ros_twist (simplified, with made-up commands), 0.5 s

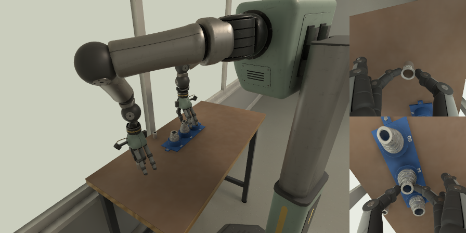R 513 32 106, -2 0 -100, -100 0 2, 26, tips 0 -23 145, 23 78 145, 0 20 146, -23 79 145. L 394 408 88, -2 1 -100, 100 1 -2, 26, tips 0 24 145, 23 -90 139, 0 -20 146, -23 -88 140. Base. Camera -272 716 645, 71 -55 -44, -63 -77 -5

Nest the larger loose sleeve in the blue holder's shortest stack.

right_twist: {linear: {x: -0.015, y: -0.006, z: 0.051}, angular: {x: 0.00, y: 0.00, z: 0.00}}
right_gripper: {position: 0.038}
right_thumb: {thumb_x: 0.000, thumb_y: -0.010, thumb_z: 0.000}
right_index: {index_x: 0.000, index_y: 0.034, index_z: -0.021}
right_middle: {middle_x: 0.000, middle_y: 0.013, middle_z: 0.000}
right_ring: {ring_x: 0.000, ring_y: 0.038, ring_z: -0.024}
left_twist: {linear: {x: 0.068, y: -0.200, z: 0.056}, angular: {x: 0.00, y: 0.00, z: 0.00}}
left_gripper: {position: 0.011}
left_thumb: {thumb_x: 0.000, thumb_y: 0.000, thumb_z: 0.000}
left_index: {index_x: 0.000, index_y: 0.005, index_z: 0.004}
left_middle: {middle_x: 0.000, middle_y: 0.000, middle_z: 0.000}
left_ring: {ring_x: 0.000, ring_y: 0.009, ring_z: 0.006}
cmd_vel: {linear: {x: 0.000, y: 0.000}, angular: {z: 0.000}}
